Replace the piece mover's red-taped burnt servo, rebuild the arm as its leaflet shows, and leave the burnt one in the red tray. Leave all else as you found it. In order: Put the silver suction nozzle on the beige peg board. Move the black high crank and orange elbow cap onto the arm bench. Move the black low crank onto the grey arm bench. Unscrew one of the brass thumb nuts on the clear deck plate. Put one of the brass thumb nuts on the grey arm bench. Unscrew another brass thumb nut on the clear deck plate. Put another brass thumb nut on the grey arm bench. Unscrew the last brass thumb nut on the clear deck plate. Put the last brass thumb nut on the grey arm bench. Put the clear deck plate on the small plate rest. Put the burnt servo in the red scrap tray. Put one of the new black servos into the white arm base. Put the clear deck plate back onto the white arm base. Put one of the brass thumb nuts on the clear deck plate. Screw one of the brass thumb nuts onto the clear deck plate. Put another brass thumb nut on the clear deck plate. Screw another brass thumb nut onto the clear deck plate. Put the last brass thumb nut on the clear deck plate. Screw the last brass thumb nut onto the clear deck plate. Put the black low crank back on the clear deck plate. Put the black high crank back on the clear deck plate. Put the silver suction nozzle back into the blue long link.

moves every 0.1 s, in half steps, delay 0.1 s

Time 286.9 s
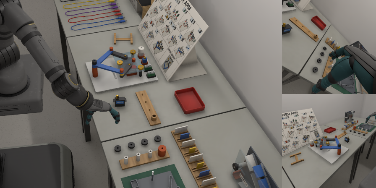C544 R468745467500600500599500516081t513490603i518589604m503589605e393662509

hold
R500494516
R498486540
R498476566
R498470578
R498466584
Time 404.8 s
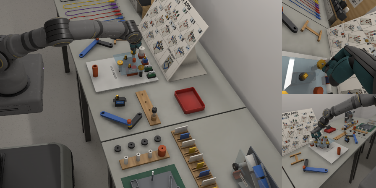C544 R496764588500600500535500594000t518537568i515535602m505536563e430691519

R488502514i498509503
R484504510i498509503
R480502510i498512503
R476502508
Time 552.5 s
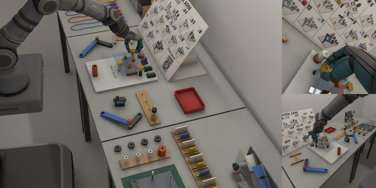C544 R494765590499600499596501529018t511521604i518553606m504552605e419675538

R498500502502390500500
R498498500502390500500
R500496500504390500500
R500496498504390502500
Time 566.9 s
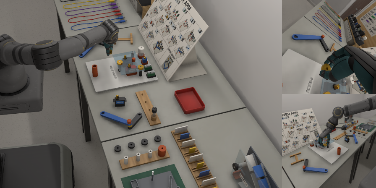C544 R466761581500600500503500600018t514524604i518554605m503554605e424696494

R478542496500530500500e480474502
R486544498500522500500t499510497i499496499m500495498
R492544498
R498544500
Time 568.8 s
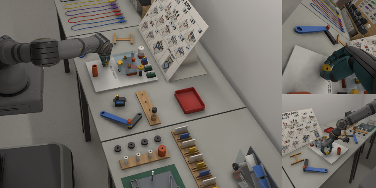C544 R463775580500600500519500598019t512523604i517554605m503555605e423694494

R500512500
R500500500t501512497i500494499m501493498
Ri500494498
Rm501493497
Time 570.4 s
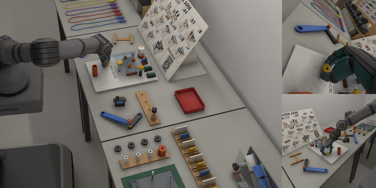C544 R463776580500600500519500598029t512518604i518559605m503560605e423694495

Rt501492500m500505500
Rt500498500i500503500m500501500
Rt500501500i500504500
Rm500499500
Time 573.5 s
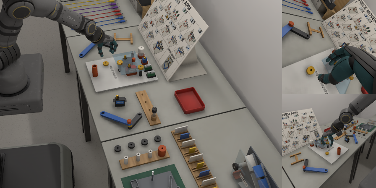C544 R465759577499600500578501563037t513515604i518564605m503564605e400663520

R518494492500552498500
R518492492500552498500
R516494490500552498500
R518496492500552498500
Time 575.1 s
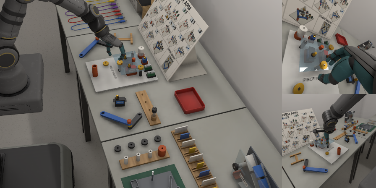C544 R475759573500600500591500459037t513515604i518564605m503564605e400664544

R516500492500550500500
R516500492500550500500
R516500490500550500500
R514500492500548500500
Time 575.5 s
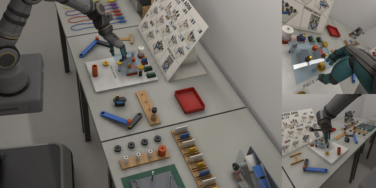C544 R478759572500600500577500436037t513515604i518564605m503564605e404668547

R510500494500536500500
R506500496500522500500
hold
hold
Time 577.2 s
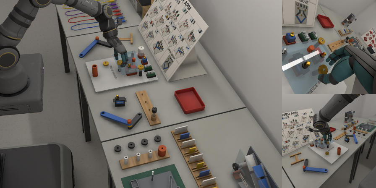C544 R480765570500600500560500420037t513515604i518564605m503564605e410673551

hold
hold
R502502498
hold
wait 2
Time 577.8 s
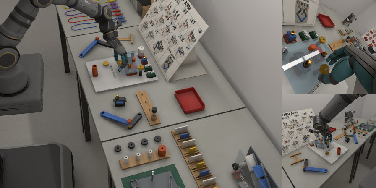C544 R480766570500600500560500420037t513515604i518564605m503564605e410673552

hold
Rm500499500
Rt500504500i500496500m500495500
hold
Rt500504500i500496500
Rt500504500i500496500m500495500
Ri500496500
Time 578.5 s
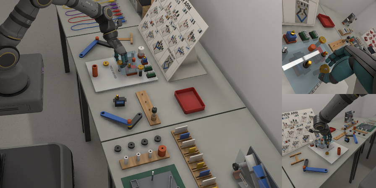C544 R480766570500600500560500420030t513518604i518561605m503559605e410673552

Rt500504500i500496500m500496500
Ri500496500m500495500
Rt500504500i500496500
Rt500504500i500496500m500495500
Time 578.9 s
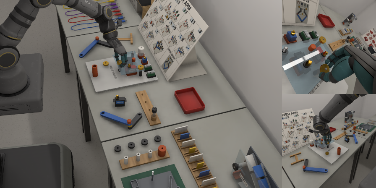C544 R480766570500600500560500420024t513519604i518557605m503555605e410673552

R500502498500498500500t500504500i500496500m500495500
R502502498500486500500t500505500i500496500m500495500
R502502498500468500500t499500500i500495500m500495500
R502502500500450500500i500495500m500495500
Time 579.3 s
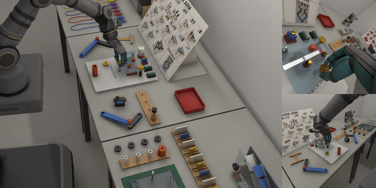C544 R480766570500600500562500422017t513521605i518552605m503549605e410673551

R502502500500436500500i500494500m500495500
R502502502500428500500t500501500i500494500m500495500
R500502500500426500500t500505499i500498499m500499499
R500504500500424500500t500514497i499493497m501496498
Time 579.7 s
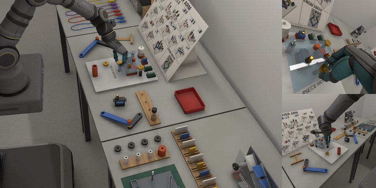C544 R480766570500600500584500446015t513519605i518548606m503544606e406669547

R500504502500424500500t502521495i499488495m501494497
R500502502500424500500t502522493i499486494m501493497
R500502502500424500500
R500502504502424500500
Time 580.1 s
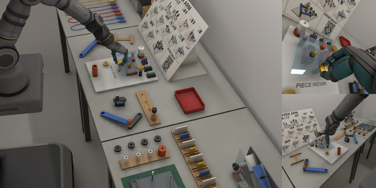C544 R480766570500600500598500478009t512524604i519549606m503542604e404666544

R500504504502424500500t503519494
R498504504502424502500
R498506504500424502500i497484494
R500506506500428500500
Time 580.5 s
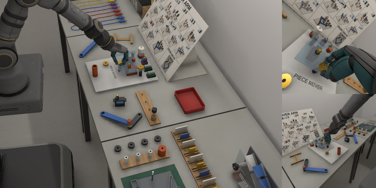C544 R480766569500600500598500517008t514526604i520551606m504541604e403665538

R500506508500436500500t502517494
R500504510502454500500i497480493m500499500
Rt502514495
R498504510
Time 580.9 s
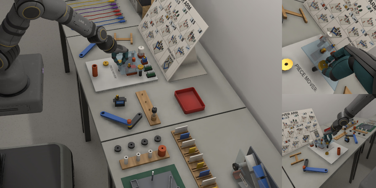C544 R480766569500600499587500550000t513533602i518552607m504536602e409667522

R500500502500500500500i500482493m500499500
Rt503508498
hold
Ri498488495m500498499
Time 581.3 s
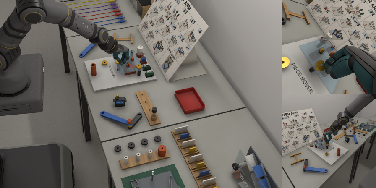C544 R481766569501600500585499553000t513541599i519543605m504536602e410668520

hold
hold
Ri496489495m500499500
Rt501503499i495490496m500498500
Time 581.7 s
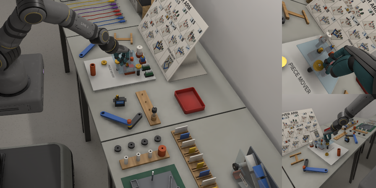C544 R481766569501600500585499553000t513544599i521540604m504534602e410668520

hold
R496498500
Rm499503502
Rt504492503i501500500m498512505
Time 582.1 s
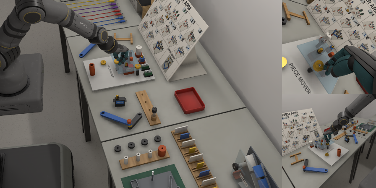C544 R480765569501600500585499553000t510545599i516539604m505530600e410668520

Rt503478506i501515502m498525506
Rt503470506i502524502m498531507
Ri501524501m498531507
Rt501469507i501522502m498525508
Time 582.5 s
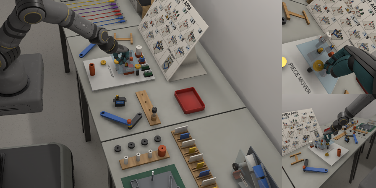C544 R481766569501600500585499553000t512544598i517545604m504536597e410668519

Rt499479503m500518505
Rm501514501
Rt500497500m501512501
Rm501511500
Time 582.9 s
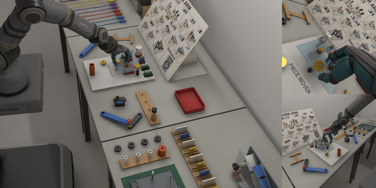C544 R481766569501600500585499553035t512515605i518564606m503560605e410668519

Rm500502500
Rt500501500m500497500
R500498500m499495500
R500494500
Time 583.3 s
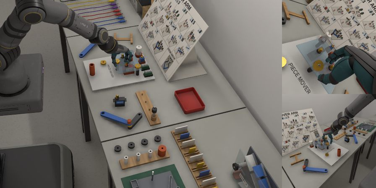C544 R481766569501600500585499552039t513514604i518564606m504567605e410668519

R502488498
R502486498
R502484498
R502480498
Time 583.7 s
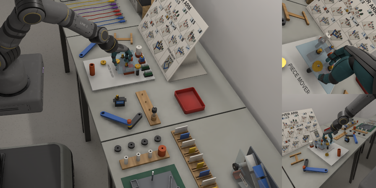C544 R481764569501600500585499552037t513515605i518564606m503564605e410668518

R500476500500500502500
R500472500
R500474500
R500482500500500502500
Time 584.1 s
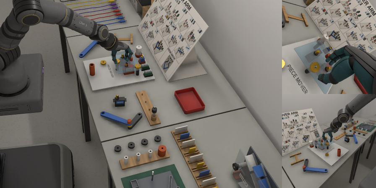C544 R481761569500600500585500552037t513515605i518564606m503564605e409668516

hold
hold
hold
hold
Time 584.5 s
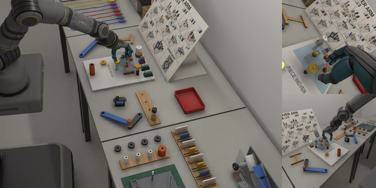C544 R481759569499600500585501552037t513515605i518564606m503564605e408668515

R502482500
R502468500
R502466500
hold
hold
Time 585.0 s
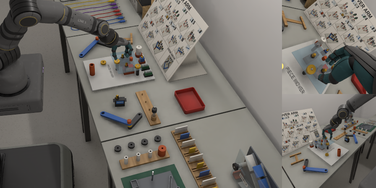C544 R481756569499600500585501552037t513515605i518564606m503564605e407667514

hold
R500498498
hold
hold
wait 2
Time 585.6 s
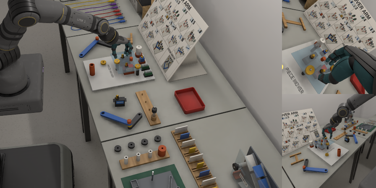C544 R481755569499600500585501552037t513515605i518564606m503564605e406667513

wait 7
Re498508494
hold
hold
R502498500
Re498506498
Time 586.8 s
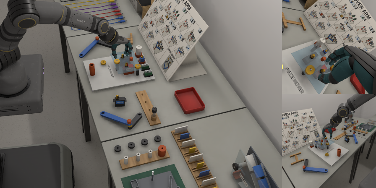C544 R481755569499600500585501552037t513515605i518564606m503564605e406668512

hold
hold
Re496508498
hold
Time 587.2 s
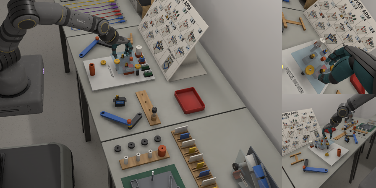C544 R481755569499600500585501552037t513515605i518564606m503564605e406669512

hold
Re496508496
hold
Re496512496
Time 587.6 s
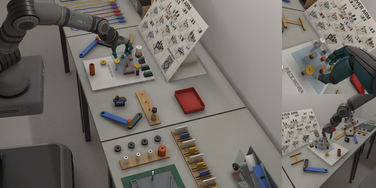C544 R481755569499600500585501552037t513515605i518564606m503564605e406670512

hold
Re494510498
hold
Re494512496
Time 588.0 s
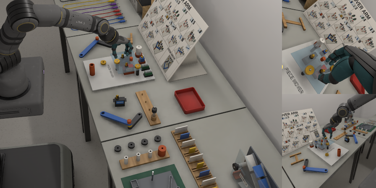C544 R481755569499600500585501552037t513515605i518564606m503564605e405672511

hold
hold
Re496512496
hold
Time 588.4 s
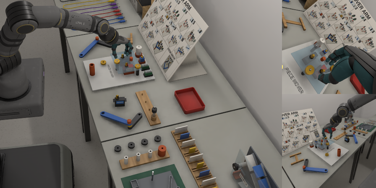C544 R481754569499600500585501552037t513515605i518564606m503564605e404673511

Re494514496
hold
Re494514498
hold
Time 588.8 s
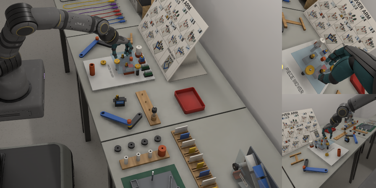C544 R481755569499600500585501552037t513515605i518564606m503564605e404674511

Re494514496
hold
Re494514496
hold
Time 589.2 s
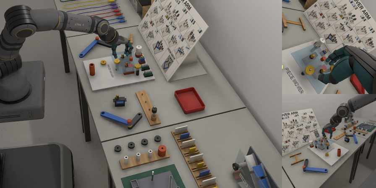C544 R481755569499600500585501552037t513515605i518564606m503564605e403676510

Re494516498
hold
Re494516496
hold
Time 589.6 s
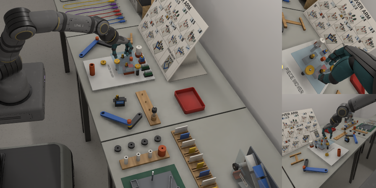C544 R481755569499600500585501552037t513515605i518564606m503564605e402678510

Re494516496
hold
Re494516498
hold
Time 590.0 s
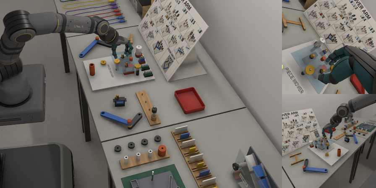C544 R481755569499600500585501552037t513515605i518564606m503564605e401680509

Re494516498
hold
Re494518498
hold
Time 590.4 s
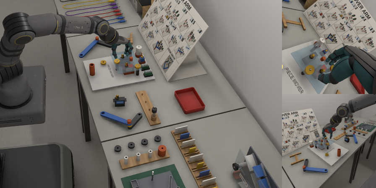C544 R481755569499600500585501552037t513515605i518564606m503564605e401682509

Re494518498
hold
Re496516498
hold
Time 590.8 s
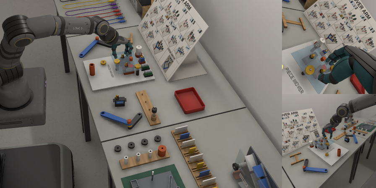C544 R481755569499600500585501552037t513515605i518564606m503564605e400685509

Re496516498
hold
Re496518498
hold
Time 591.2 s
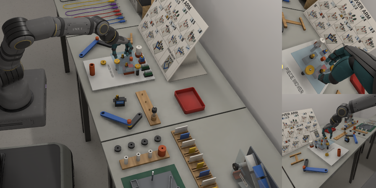C544 R481754569499600500585501552037t513515605i518564606m503564605e399687509

Re496518498
hold
Re496516500
hold
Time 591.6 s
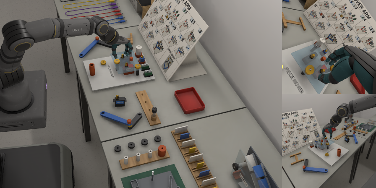C544 R481755569499600500585501552037t513515605i518564606m503564605e399689508

Re496516500
hold
Re496516498
hold
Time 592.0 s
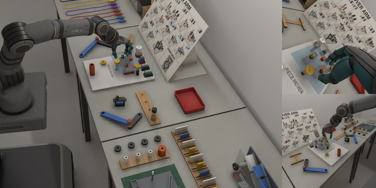C544 R481755569499600500585501552037t513515605i518564606m503564605e398691508

Re496516498
hold
Re498514500
hold
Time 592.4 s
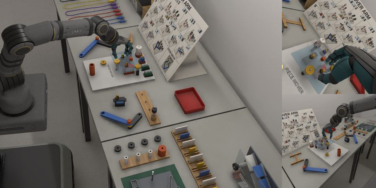C544 R481755569499600500585501552037t513515605i518564606m503564605e398693508

Re498514500
hold
Re498514500
hold
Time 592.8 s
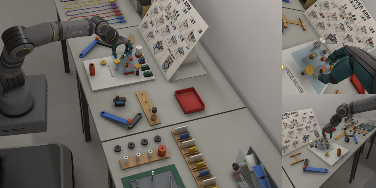C544 R481755569499600500585501552037t513515605i518564606m503564605e398695508

Re498512500
hold
Re498512500
hold
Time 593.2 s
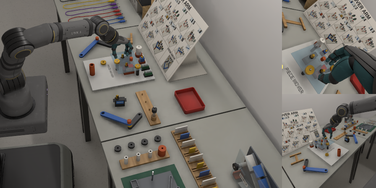C544 R481755569499600500585501552037t513515605i518564606m503564605e397696508

hold
R500500500e498510500
hold
hold
